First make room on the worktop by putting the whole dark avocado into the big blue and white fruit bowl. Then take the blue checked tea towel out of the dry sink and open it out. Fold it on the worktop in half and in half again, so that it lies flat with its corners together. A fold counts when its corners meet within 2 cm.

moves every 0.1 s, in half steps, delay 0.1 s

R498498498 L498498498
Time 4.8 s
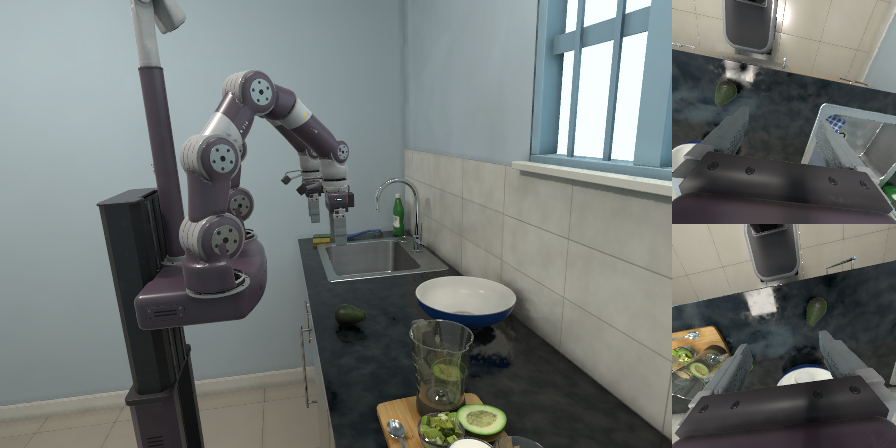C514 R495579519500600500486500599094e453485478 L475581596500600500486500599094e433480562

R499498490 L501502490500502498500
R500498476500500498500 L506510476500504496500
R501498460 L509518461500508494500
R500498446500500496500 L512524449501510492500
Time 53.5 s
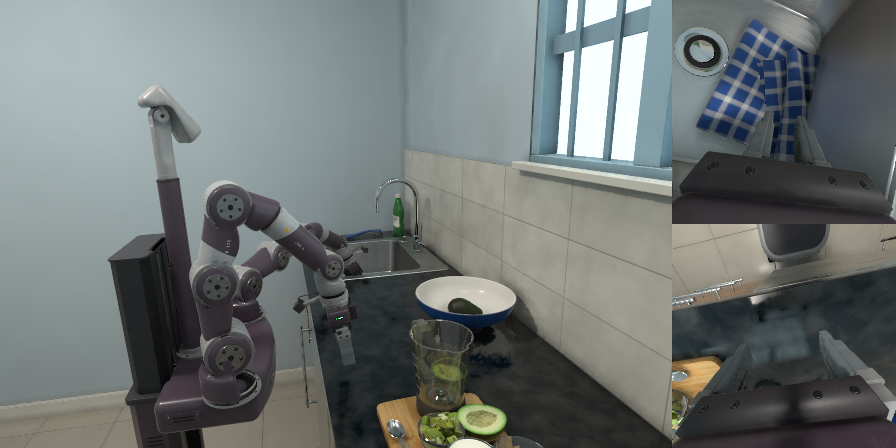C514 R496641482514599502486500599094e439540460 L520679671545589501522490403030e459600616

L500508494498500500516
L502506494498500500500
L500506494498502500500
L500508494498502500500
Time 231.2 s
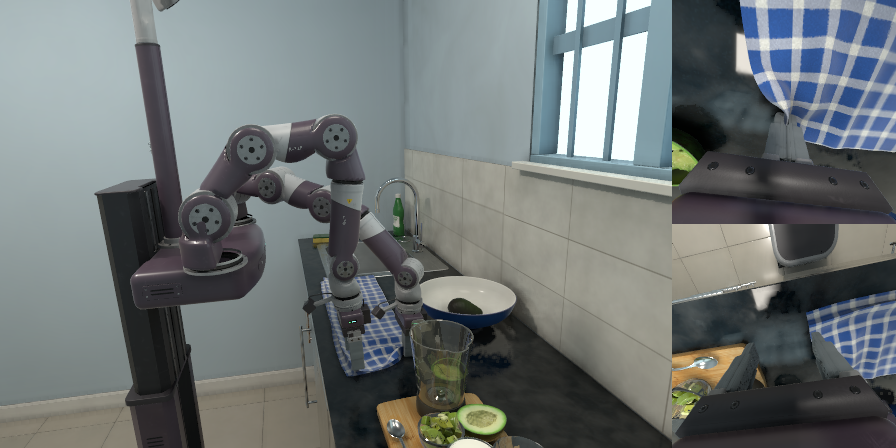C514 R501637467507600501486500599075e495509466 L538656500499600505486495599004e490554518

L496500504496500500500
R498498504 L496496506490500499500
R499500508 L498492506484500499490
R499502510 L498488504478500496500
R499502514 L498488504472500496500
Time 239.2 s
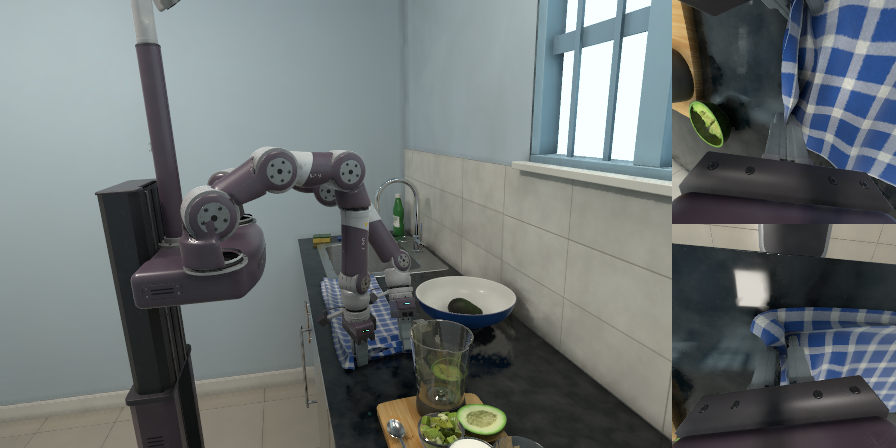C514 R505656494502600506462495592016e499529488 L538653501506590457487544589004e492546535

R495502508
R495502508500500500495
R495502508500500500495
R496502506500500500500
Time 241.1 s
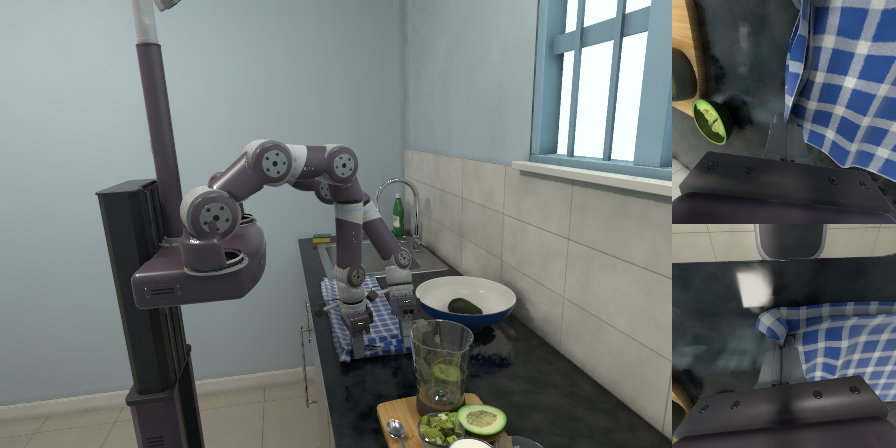C514 R504651496505600503473498596005e494524491 L538650501506590457487544589004e492544535

R492448495496516506500 L504448498
R491448493496514506500 L504444496
R493448493498508506500 L504444494
R495448494 L506444495
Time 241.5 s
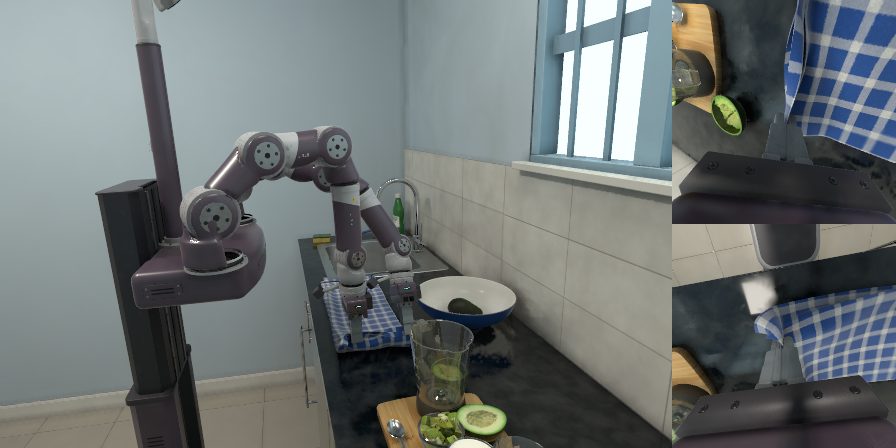C514 R503640496502600501485499599004e491514489 L538640501505590457487544589004e491535535

R495448494 L508444495
R493446491 L509442493
R491448491 L507444493
R491448491 L507444493
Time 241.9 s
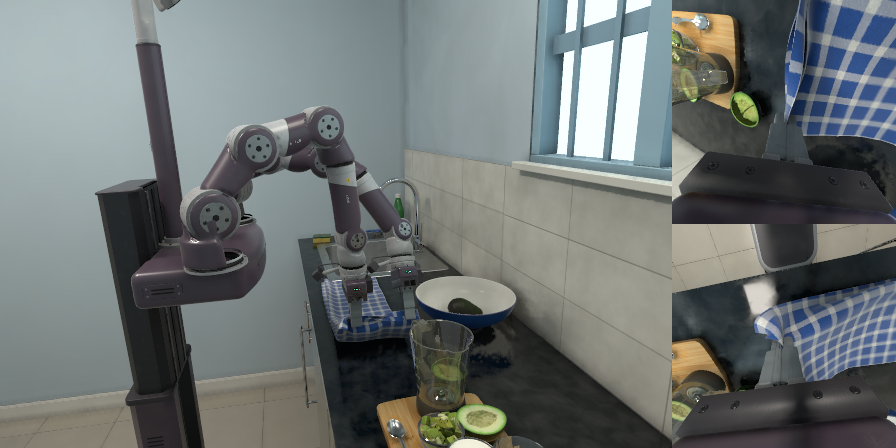C514 R504628495501600501486499599004e487503486 L539629499505590457487544589004e490526534

R491448489 L509444493
R493448487 L509446491
R493446487 L509446489
R493446485 L509444489
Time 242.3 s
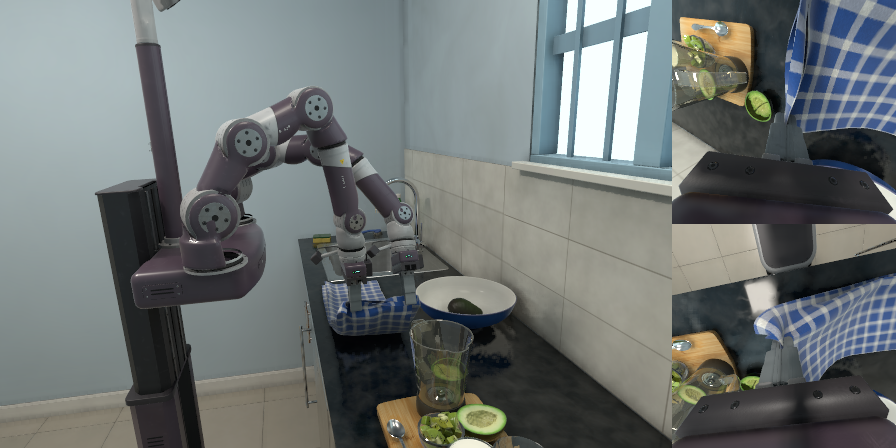C514 R504617493501600501486499599004e482493482 L539617497504590457487543589004e488518534

R493448483 L509444491
R493450485 L509442491
R493450487 L509442491
R491450487 L507444491
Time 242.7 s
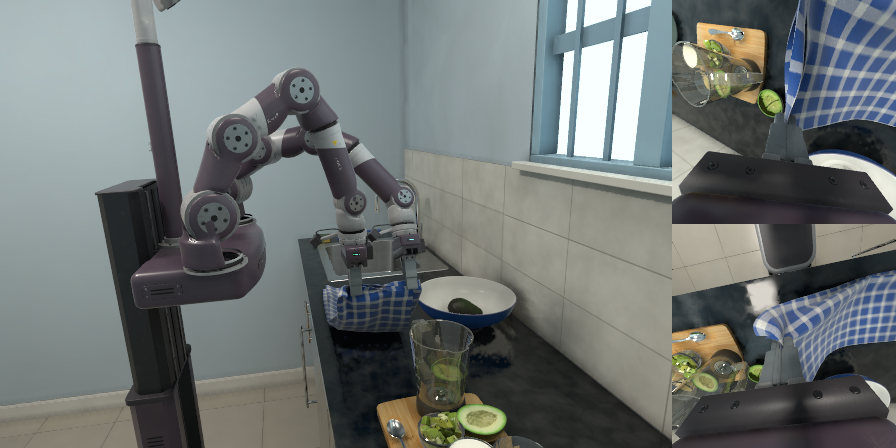C514 R504605490501600501486499599004e476485477 L540606495504590457487543589004e485510533

R491448487 L507444493
R493450489 L506444495
R493456491 L508450495
R493462491 L508456497
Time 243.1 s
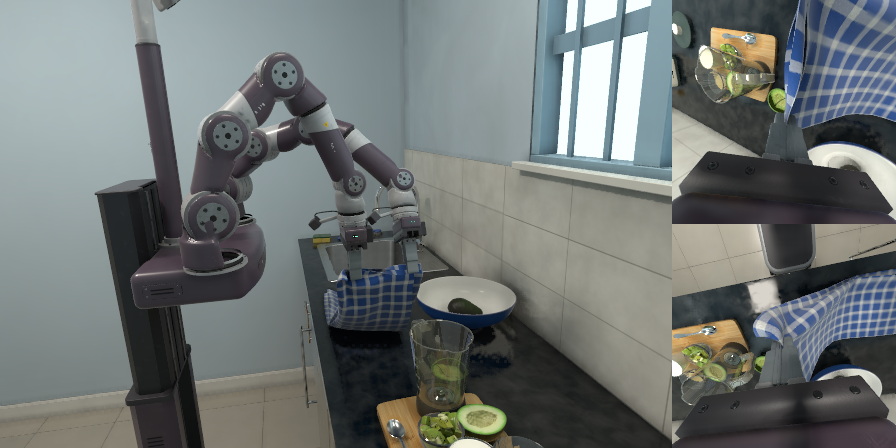C514 R505594488501600501486499599004e468478472 L540594493505590457487543589004e482504533

R493470491e477494488 L508466499e498490502
R492480495 L506476499
R490490497 L506486500
hold
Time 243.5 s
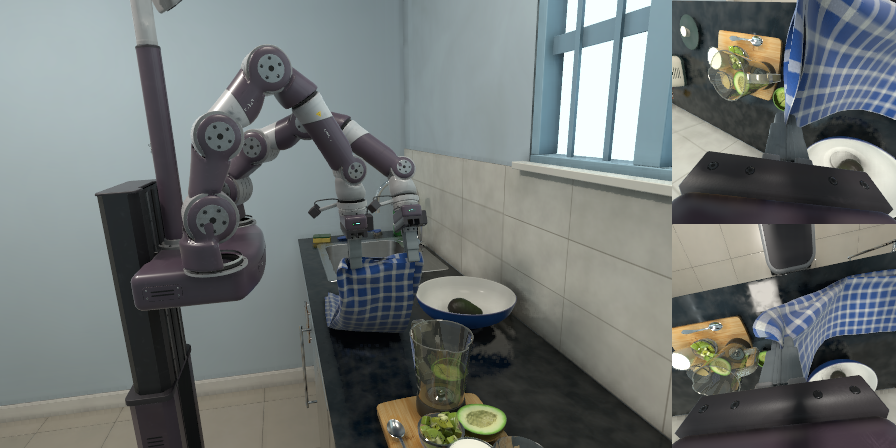C514 R505587487501600501486499599004e463476470 L540588492504590457487543589004e480501533

L506496502
hold
hold
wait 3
R494498496 L506494499
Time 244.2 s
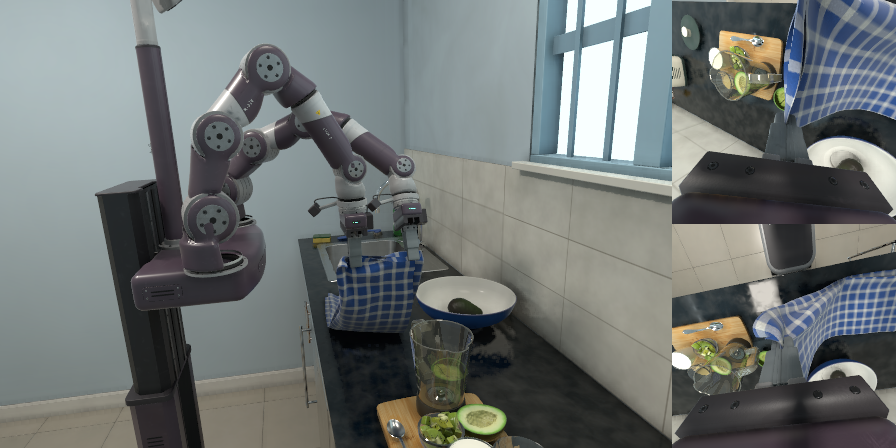C514 R505587487501600501486499599004e463475470 L540587492504590457487543589004e480500533

R497496494 L506492497
R499496492 L506492495
R503494488 L507490491
R505492484 L505490486
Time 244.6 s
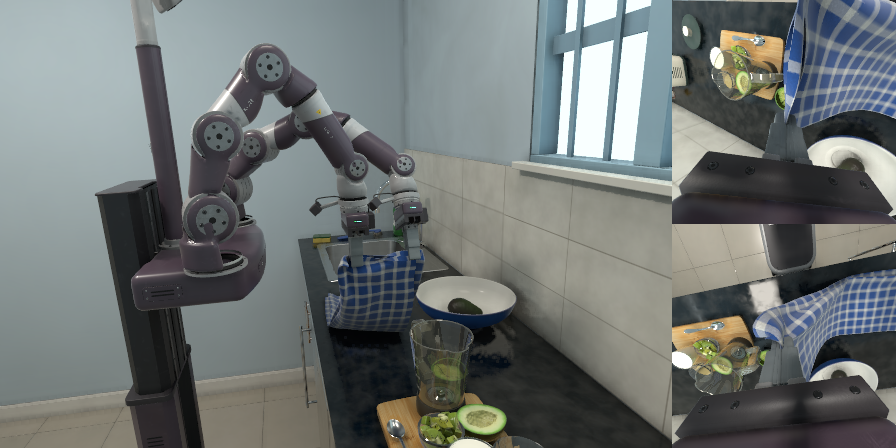C514 R506586485501600501486499599004e463475469 L541586491505590457487543589004e480500532

R505488482 L503490486
R505486482 L503488486
R505486482 L505486484
R505486486 L505488486
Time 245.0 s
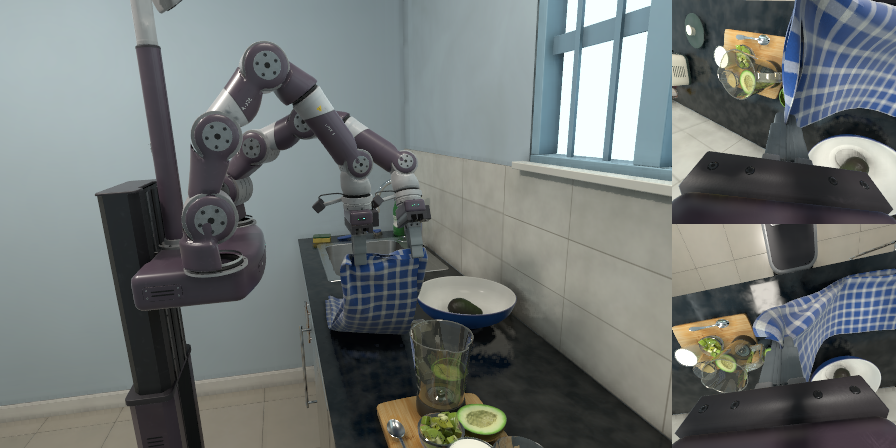C514 R507584482500600501486499599004e463475467 L542584487506590457487543589004e480500531

R505488488 L503488490
R503490490 L502490494
R500492494 L500494496
hold
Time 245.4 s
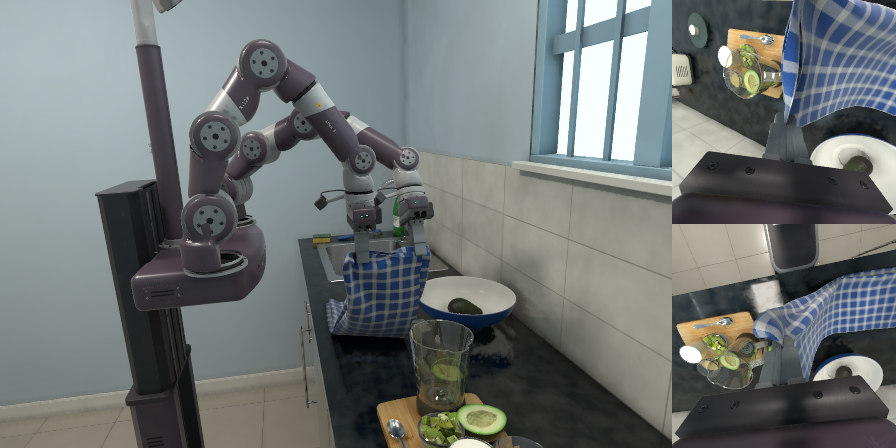C514 R509581479500600501486499599004e462474466 L543582485506590457487543589004e480501530

L498498500
hold
hold
hold
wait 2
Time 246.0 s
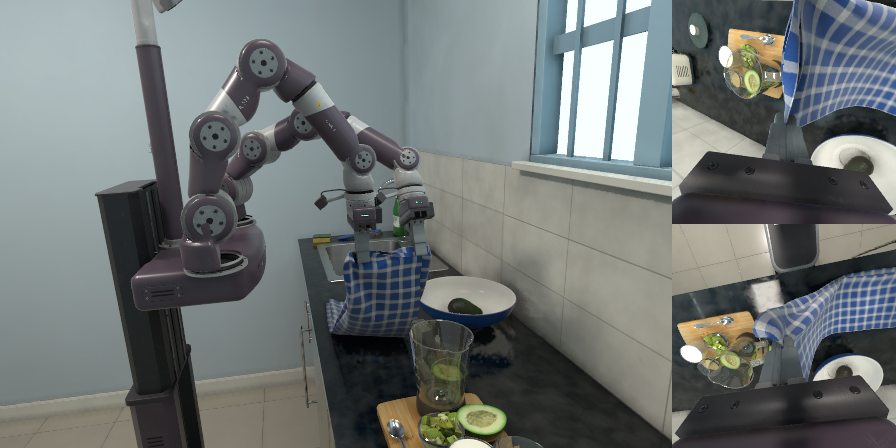C514 R509581479500600500486500599004e462474465 L543582485506590457487544589004e480501530

R496498502
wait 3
R495500508 L498500506
R495504516 L495504512
R494508522 L494506520
R494512528 L492508525
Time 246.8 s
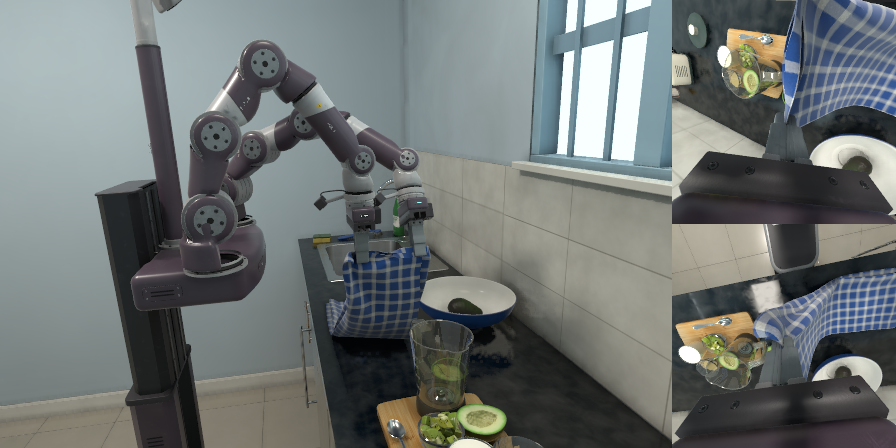C514 R508582481500600500486500599004e462474466 L543583486506590457487544589004e480501530

R491514535 L492512529
R489516539 L491514535
R491516539 L491514539
R491518541 L489514539
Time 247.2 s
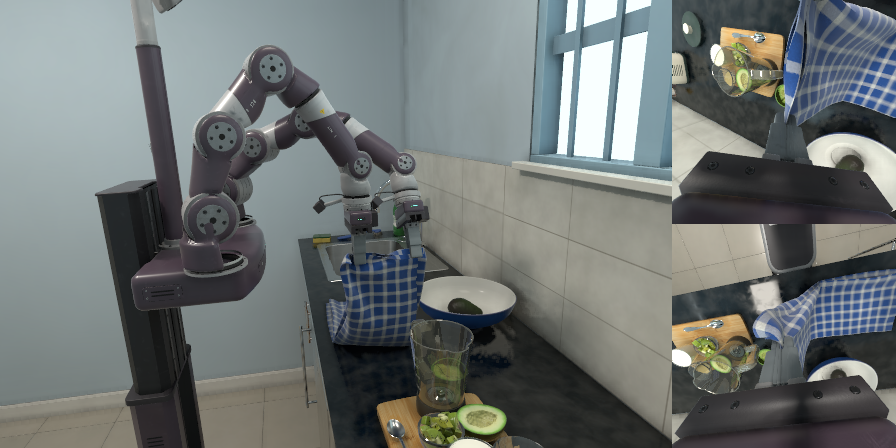C514 R507586489500600500486500599004e464476470 L542586493506590457487544589004e480500533

R491518541 L487516537
R491516541 L487516537
R487516541 L487516539
R486514543 L487516541
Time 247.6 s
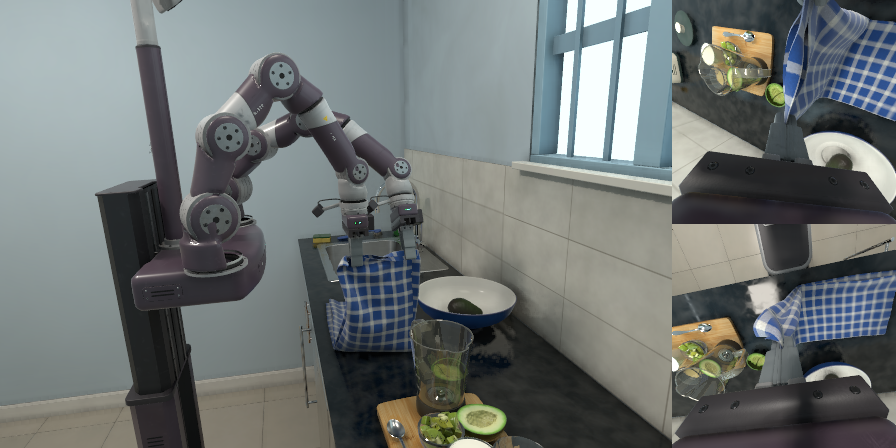C514 R505590498500600500486500599004e467478476 L540590502506590457487544589004e480499537

R486516543 L486516543
R489516541 L487518541
R490516543 L489518541
R490514543 L491518541
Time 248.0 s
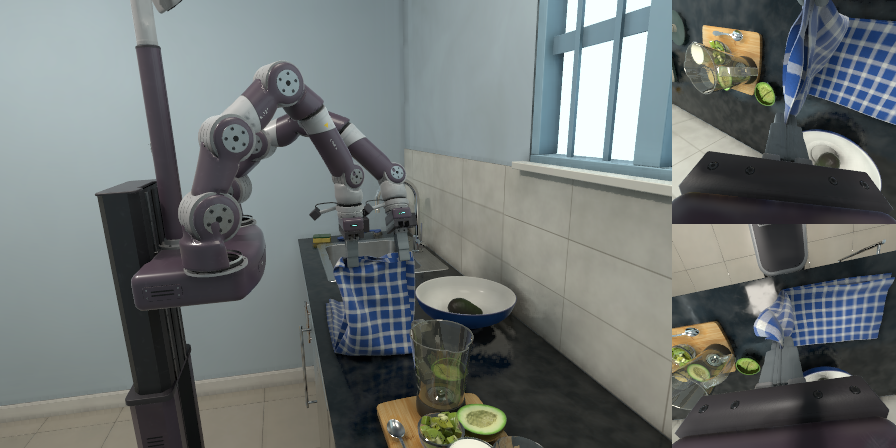C514 R503594507500600500486500599004e468481482 L537594511506590456487544589004e480499542

R488514543 L492514544
R489514541 L492512546
R491514541 L490512543
R493514542 L489512541
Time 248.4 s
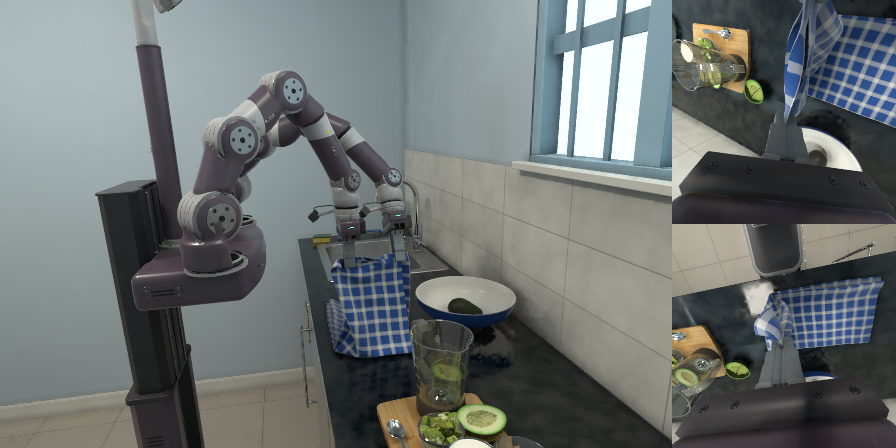C514 R501598517500600500486500599004e469485488 L536598521506590456487544589004e480500547

R493510536 L493510536
R494508530 L496508530
R494506522 L496506520
R495504514 L495506514
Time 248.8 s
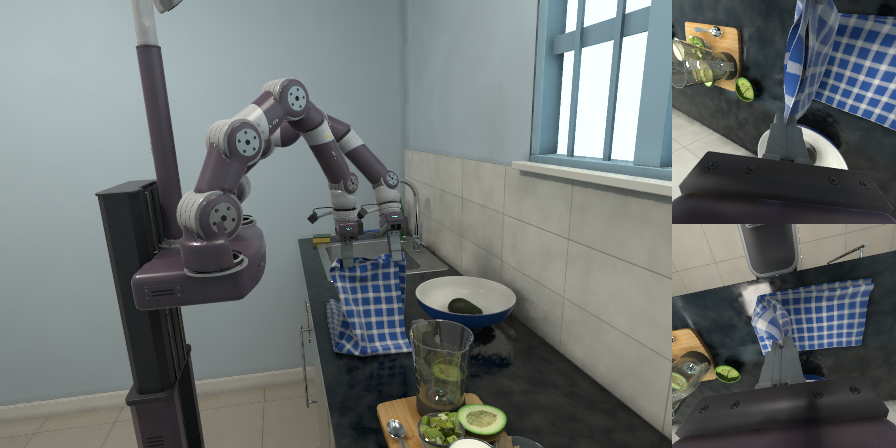C514 R500600525500600500486500599004e469488494 L535600529506590457487544589004e480501552

hold
R498498500
L498498498
hold
hold
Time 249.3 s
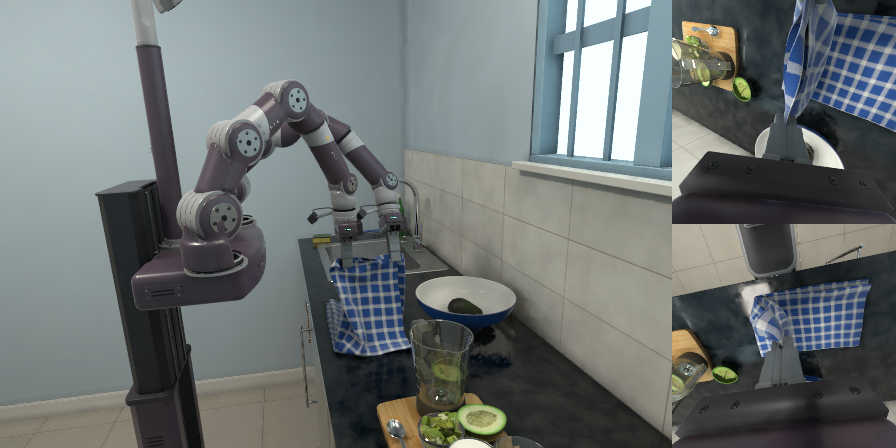C514 R500601526500600500486500599004e469489495 L535601530506590457487544589004e481502553

hold
R498498498
R498498496 L498498496
hold
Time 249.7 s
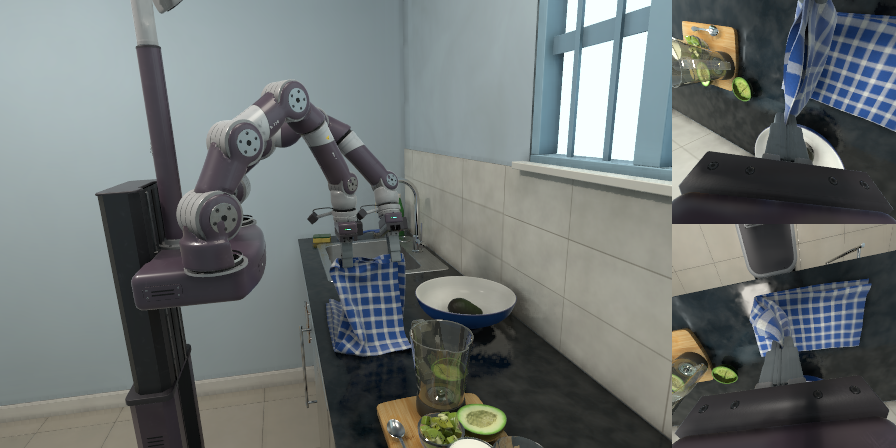C514 R500601526500600500486500599004e469489495 L535601530506590457487544589004e481502553

hold
hold
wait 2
R498492502 L496490502
R498484504 L496484506
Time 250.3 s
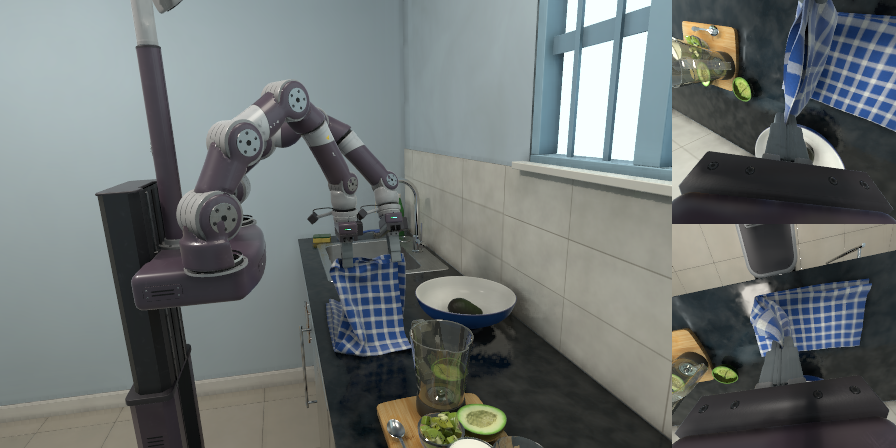C514 R500601526500600500486500599004e469489495 L535601530506590457487544589004e481502553

R497476510 L495480508
R495474516 L495478512
R494480520 L496482520
R494490526 L496488526
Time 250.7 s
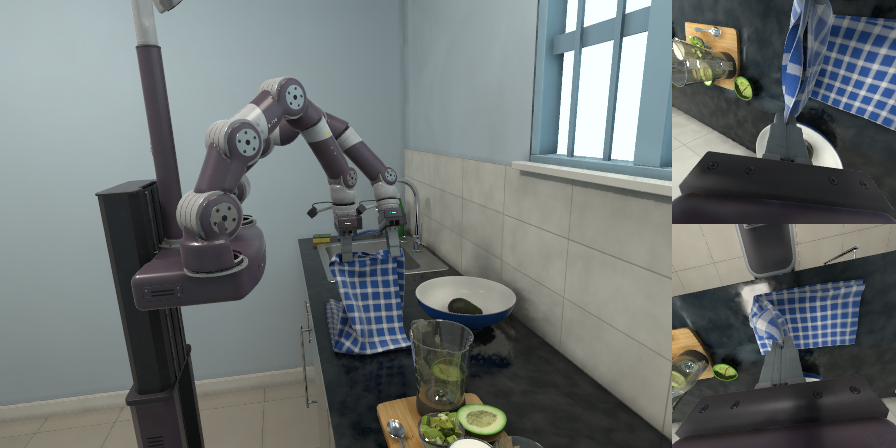C514 R500596528500600500486500599004e467487494 L534597532506590457487544589004e479499554

R494500530 L494498530
R493506532 L493508532
R494512530 L494514530
R496514526 L494516526
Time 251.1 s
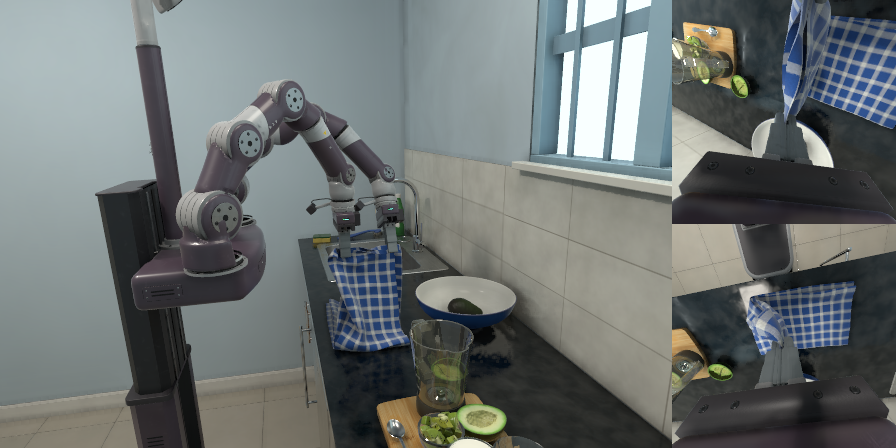C514 R499596535500600500486500599004e467489498 L534597539506590457487544589004e478499558

R496516520 L497514518
R497514514 L497512512
L498506506
R496500498
